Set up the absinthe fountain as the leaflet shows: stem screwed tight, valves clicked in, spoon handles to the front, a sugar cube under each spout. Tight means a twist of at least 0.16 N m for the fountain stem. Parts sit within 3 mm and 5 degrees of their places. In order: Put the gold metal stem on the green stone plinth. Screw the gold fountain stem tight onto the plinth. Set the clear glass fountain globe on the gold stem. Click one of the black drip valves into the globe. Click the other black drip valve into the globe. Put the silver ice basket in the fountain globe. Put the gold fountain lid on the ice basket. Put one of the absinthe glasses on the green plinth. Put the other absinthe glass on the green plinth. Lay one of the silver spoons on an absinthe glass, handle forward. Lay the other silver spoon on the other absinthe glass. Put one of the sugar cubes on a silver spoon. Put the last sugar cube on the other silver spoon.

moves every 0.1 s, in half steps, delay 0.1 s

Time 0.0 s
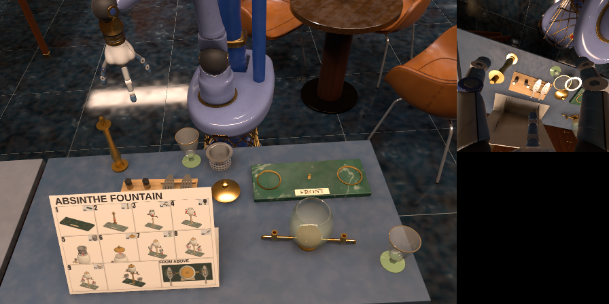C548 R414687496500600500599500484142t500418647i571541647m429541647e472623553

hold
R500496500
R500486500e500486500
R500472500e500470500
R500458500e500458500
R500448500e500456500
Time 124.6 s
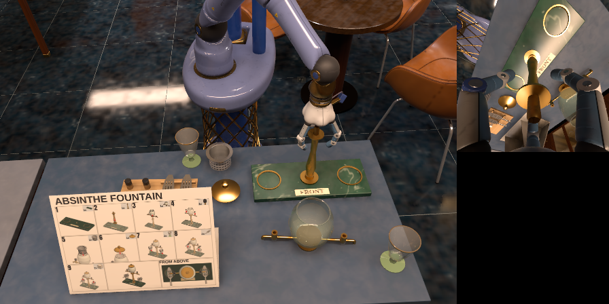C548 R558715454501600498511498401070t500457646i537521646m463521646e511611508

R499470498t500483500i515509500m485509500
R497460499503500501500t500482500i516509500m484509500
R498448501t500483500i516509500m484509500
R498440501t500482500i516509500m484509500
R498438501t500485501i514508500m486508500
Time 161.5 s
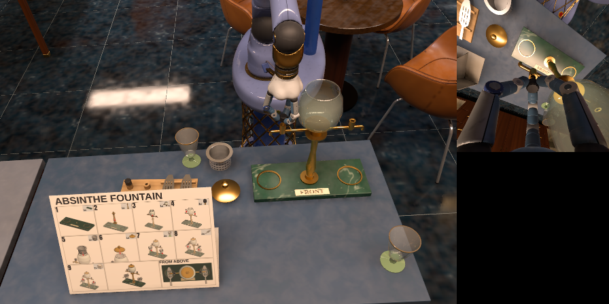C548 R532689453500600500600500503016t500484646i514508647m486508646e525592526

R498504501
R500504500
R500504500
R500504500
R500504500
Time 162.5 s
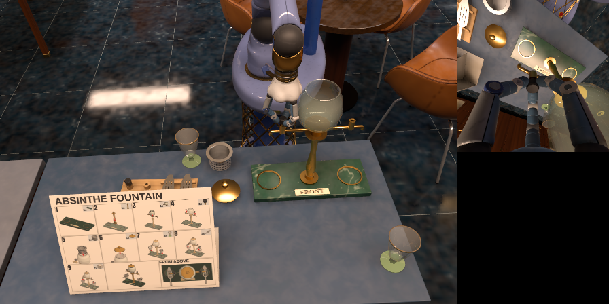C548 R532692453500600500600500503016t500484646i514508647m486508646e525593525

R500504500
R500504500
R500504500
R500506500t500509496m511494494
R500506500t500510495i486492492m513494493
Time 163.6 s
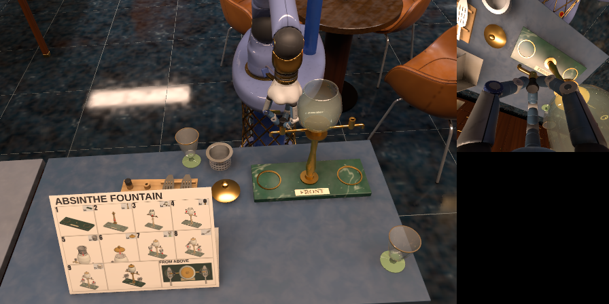C548 R532693453500600500600500504016t500484646i514507646m486508645e525593525

Rt501524486i470483477m529484479
Rt501524485i469483476m529484478
hold
R501506497
hold
R500508500
R500508500
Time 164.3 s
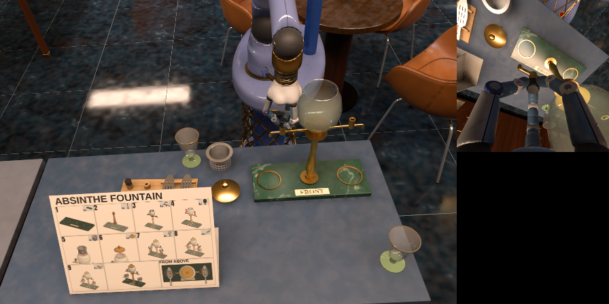C548 R532693453500600500600500504015t500485645i513507646m487508645e525593524

R502508499
R503508501
hold
R503510501
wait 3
R503506501
R501504502
R500502500
R500500500
R500498500
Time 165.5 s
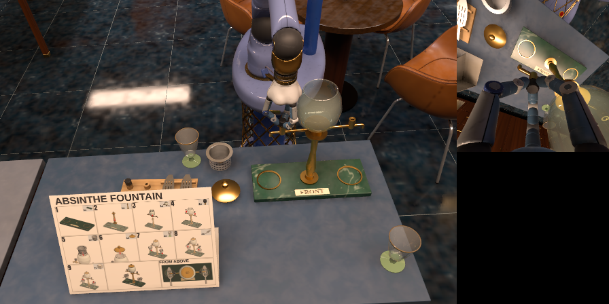C548 R532694453500600500600500503015t500485645i513507646m487508645e525593524

R501498502
R501496502
R500496500
Rt501518490i475485483m523487485
Rt501516492i478487486m520488488
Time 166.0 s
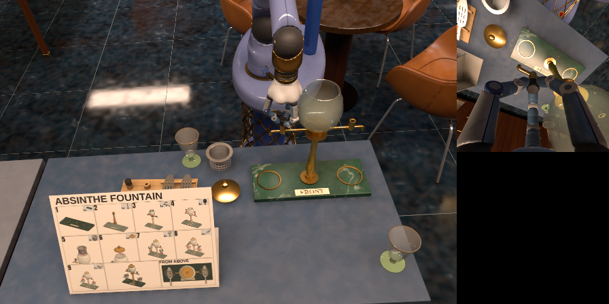C548 R532693453500600500600500503015t500485645i513508646m486508645e525593525

hold
Rt501517491i477487485m521488487
hold
hold
R498498501
R500496500
hold
Rt501519489i474485482m524486484
Rt501522488i472483479m527484481
Rt501524486i469482476m529483478
Rt501524486
Rt501523486
Rt501523486
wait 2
R500500500
R500502500t501518490i476486483m523486485
Rt500506497i491495496m508495496
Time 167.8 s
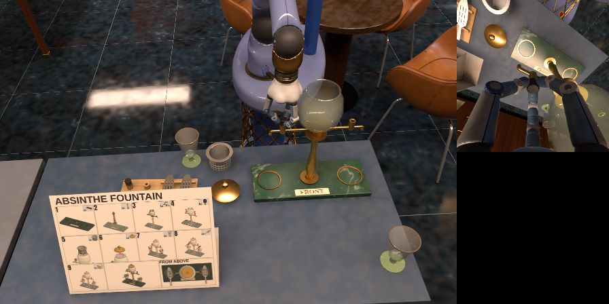C548 R532692453500600500600500503015t500485645i513508646m486508645e525593525

R500500500t500499500i500501500m500501500
Rt500499500i501501500m499501500
Rt500499500i501501500m499501500
Rt500498500i501501500m499501500
Rt500495500i505503500m496502500
Rt500494500i506503499m495503500
hold
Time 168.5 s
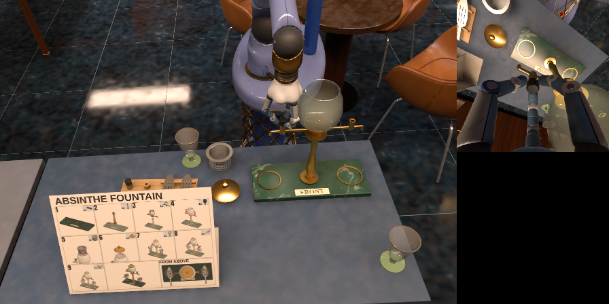C548 R532693453500600500600500503027t500478646i519511647m482511646e525593525

Rt500498501i502501500m498501501
R500498500
R500490500
R498482501
R498472501
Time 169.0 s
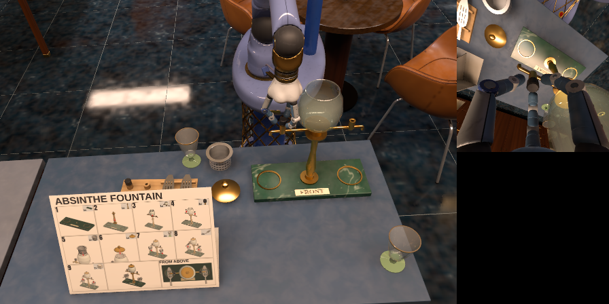C548 R532691453500600500600500503032t500476647i521512646m479512647e525592526

R496468499
R483470499500502500500
R468476498500504500500
R444486497500508500500
R432494497500510500500
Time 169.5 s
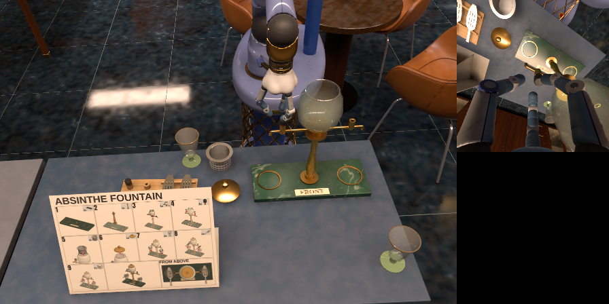C548 R525684453500600500600500500032t500476647i521512646m479512647e524592529

R451498499500508500500
hold
hold
hold
R466504499500504500500
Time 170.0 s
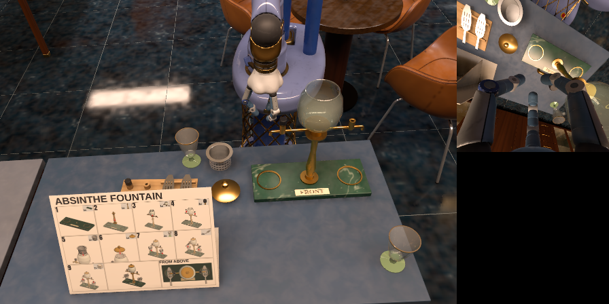C548 R519684452500600500600500497032t500476647i521512646m479512647e523592529

R432508499500510500500
R419514498500516500500
R423520498500518500500
R425528498500520500500
R423530496501522502500
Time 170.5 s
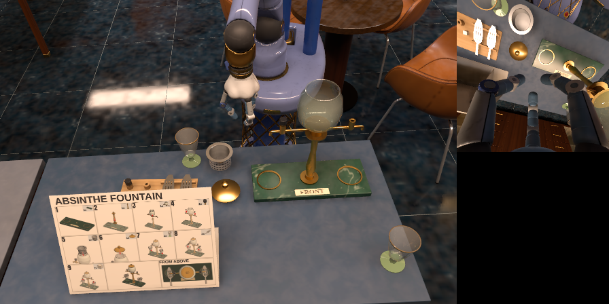C548 R500688452501600500599499483032t500476647i521512646m479512647e518593524

R425532496501522502500
R425532498499522503500
R426532499498520501500
R426532499500520500500
R425532498500522500500
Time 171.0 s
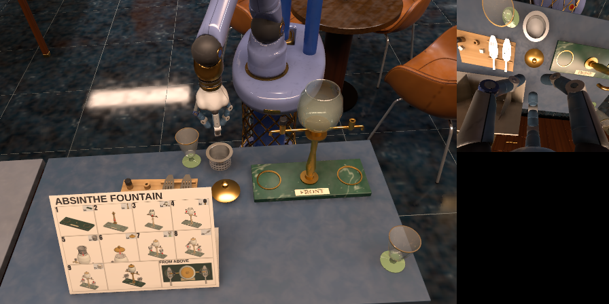C548 R480697451501600500593499464032t500476647i521512646m479512647e511597517

R425532498499522503500e475520468
R426530499499522503500
R426530499501520502500
R423530498500520500500
R423530498498522501500
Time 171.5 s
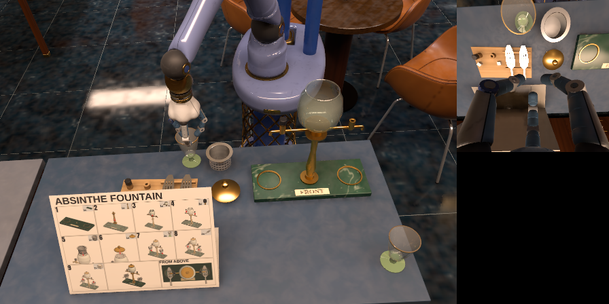C548 R460705451501600500584499446032t500476647i521512646m479512647e502604508

R423530498499522503500
R425530498499520503500
R425532498500520500500
R423532498500522500500
R425530498499522503500
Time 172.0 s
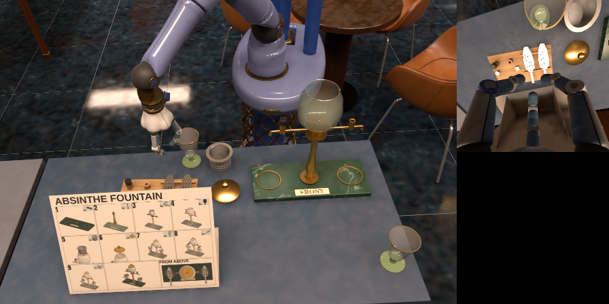C548 R442713450501600500574500432032t500476647i521512646m479512647e492611503

R429528496499522503500
R427530497498522501500
R427534495498520501500
R429536496499518503500
R436538498499516503500
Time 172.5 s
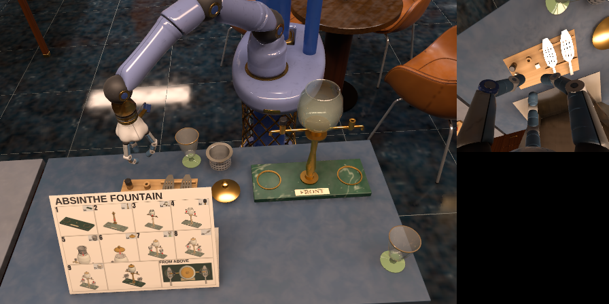C548 R422721449501600500559500419032t500476647i521512646m480512647e480625498

R448548501498512501500
R456560502
R467562503
R474556504501500502500
R478544503
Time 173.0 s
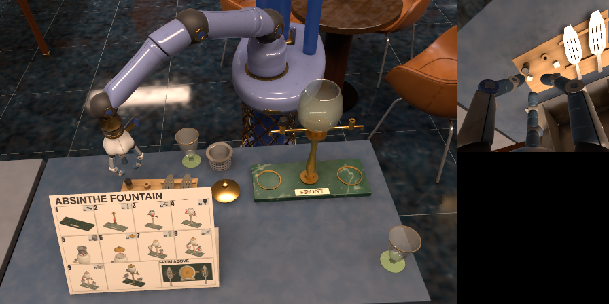C548 R409737450501600500553500415032t500476647i521512646m480512647e469643495

R481536500
R485528501
R491520503
R494510502
R498504501
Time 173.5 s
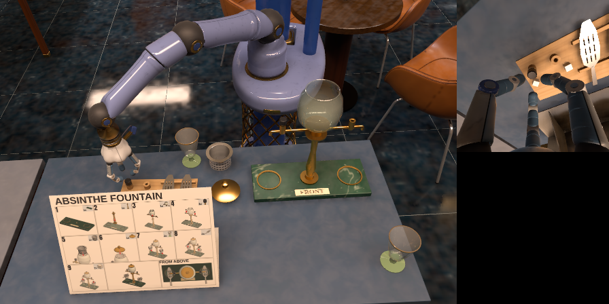C548 R406744451500600500553500415032t500476647i521512646m480512647e466649495

hold
hold
R500504500
R500508500
R500514500
R500520500
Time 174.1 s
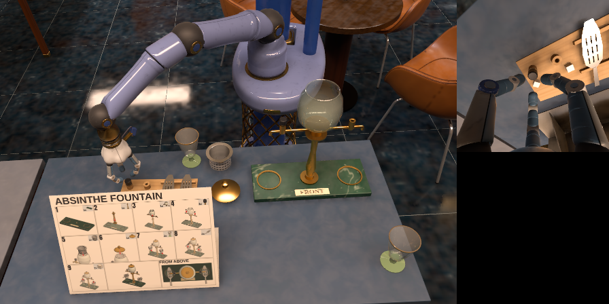C548 R405745450500600500553500415032t500476647i521512646m480512647e466651495

R500526500
R500530500
R500528500
R501522502
R501518502
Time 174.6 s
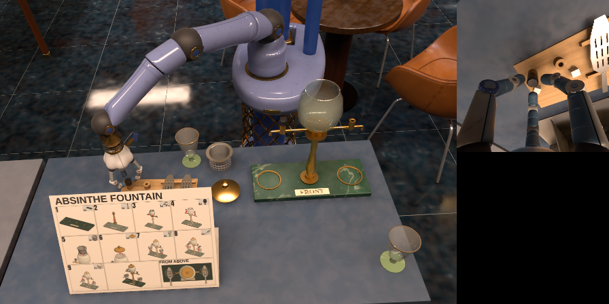C548 R405752450500600500553500415032t500476647i521512646m480512647e465655494

R500514500
hold
hold
Rt500503500i498499500m503498500
Rt500505500i496498500m505497500
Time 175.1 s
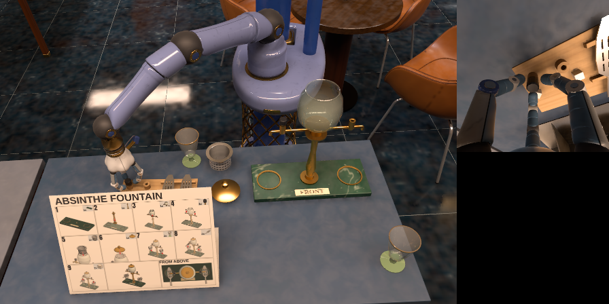C548 R405755451500600500553500415031t500477647i520512646m480512647e465657494

Rt500505500i496498500
Rt500505500i496498500m505497500
Rt500505500i496498500m505497500
Rt500505500i496498500m505497500
Rt500503499i497498499m504498498
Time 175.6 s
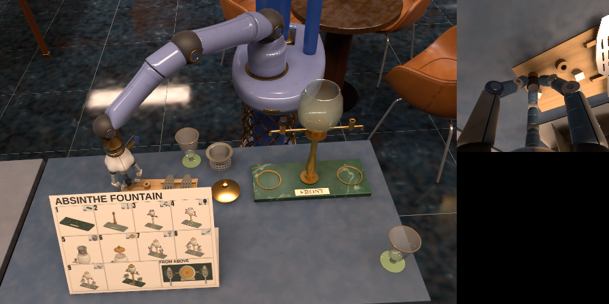C548 R405755451500600500553500415019t500483647i516509647m485509648e465657494

Rt500507496i491495495m510494494
Rt500512493i485491491m516491490
Rt500513493i484490490m517490489
Rt500511495i487492493m514492492
Rt500508496i490494494m512493493
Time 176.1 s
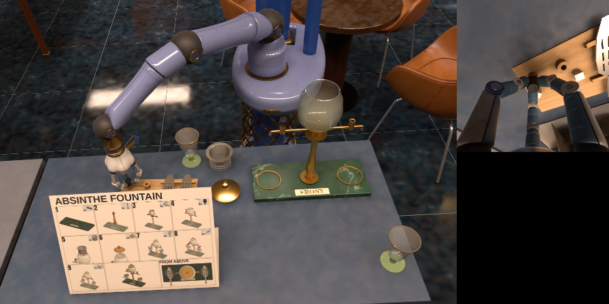C548 R405755451500600500553500415016t500485646i515509646m486508647e465657494

Rm512493494
hold
Rt500509496
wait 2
R501490502
R501482502
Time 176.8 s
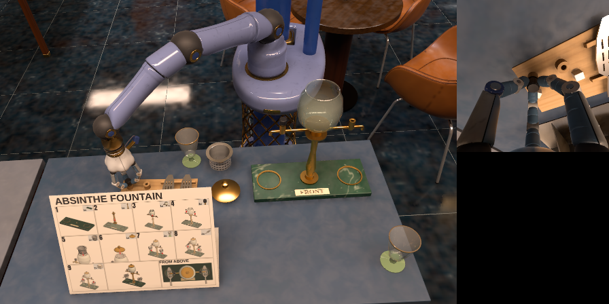C548 R405755451500600500553500415017t500484646i515509646m486508647e465656494

R501478502
R500478500
R498476501
R498474501
R501474502
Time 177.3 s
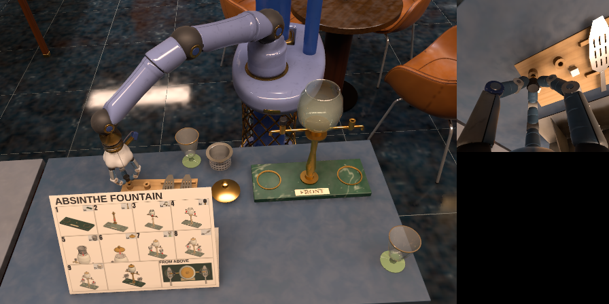C548 R405749451500600500553500415017t500484646i515509646m486508647e465652495

R504470501
R510458499
R521448499e523454499
R540438501e537432498
R559434501
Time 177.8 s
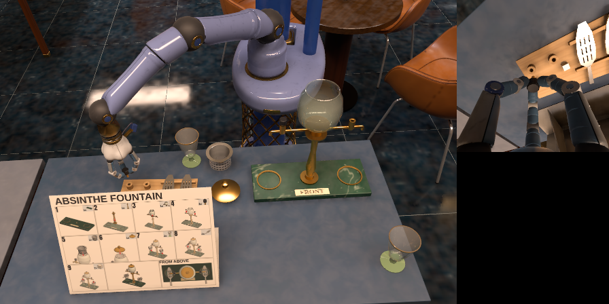C548 R409738451500600500553500415017t500484646i515509646m486508647e470641495

R572432501t500510495i489493494m514493492
R576434500t500511494i487492493m516492491
R576434500t500513494i485491492m517491490
R575434502
R573436503
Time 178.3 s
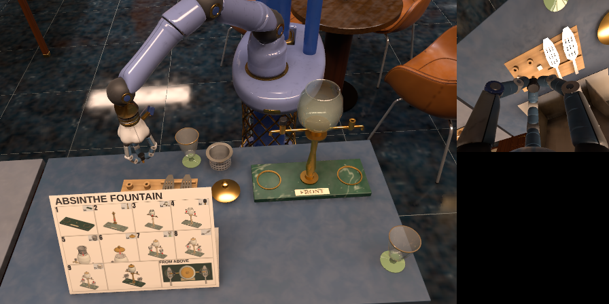C548 R428720451499600499553500415016t500485646i515509646m487508647e485619499

R573438503t500512494
R574436501
R573434499
R573434499
R573434499
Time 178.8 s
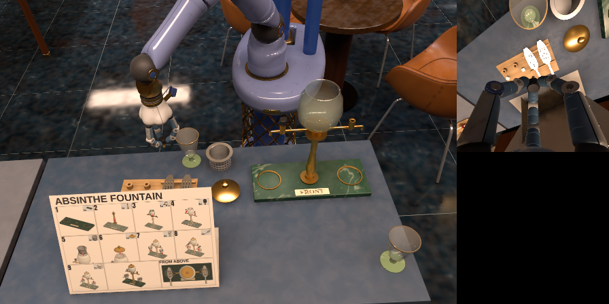C548 R447703451499600499553500415016t500485646i515509646m487508647e500606506

R572434501
R572434501
R574434501
R572434501
R575436502
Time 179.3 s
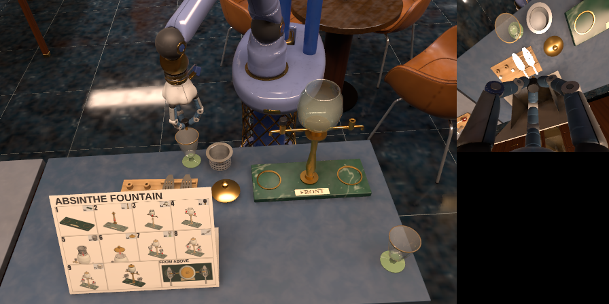C548 R466686452499600500553500415016t500485646i515509646m487508647e511597517

R578440501
R583446502
R585450503
R585450503
R583450502
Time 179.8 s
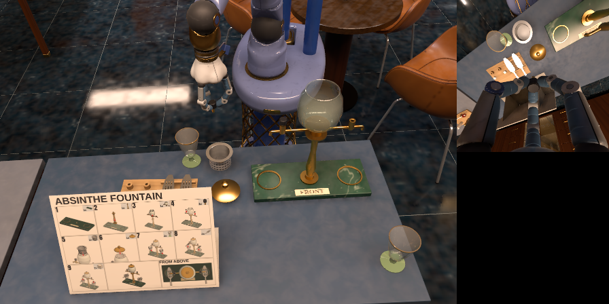C548 R488671452500600500553500415016t500485646i515509646m487508647e520592527

R583450502
R587450502
R588452504
R586454505
R588454504
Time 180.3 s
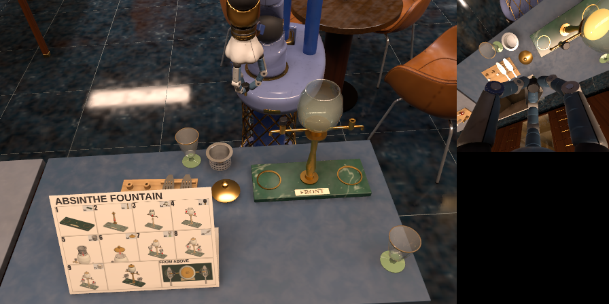C548 R511658453499600500553500415016t500485646i515509646m487508647e524590534

R590454504
R588458504
R589466506
R592480505
R594494504
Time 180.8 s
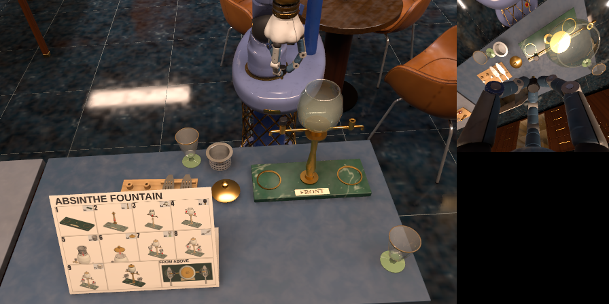C548 R535647455500600500553500415016t500485646i515509646m487508647e528590535

R596502502
R597504501t500510496i488492494m514492492
R596504502t500509496i490493495m513493493
R596504502t500510496i488492494m514492492
R598504503t500509496i489493495m513493493
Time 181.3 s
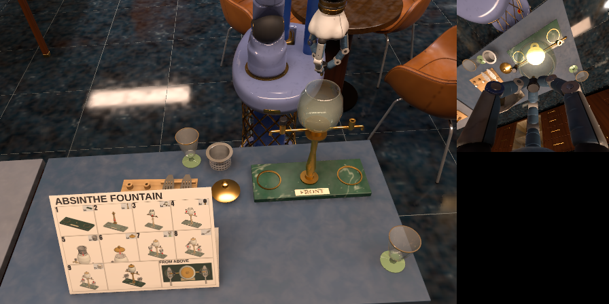C548 R558648455499600500553500415017t500484646i515509646m487508647e531591531

R598504503
R596504502t500511495i487492494m514492492
R589508500t500512494i486491492m516491491
R566528501t500513494i485491492m517490490
R539552502
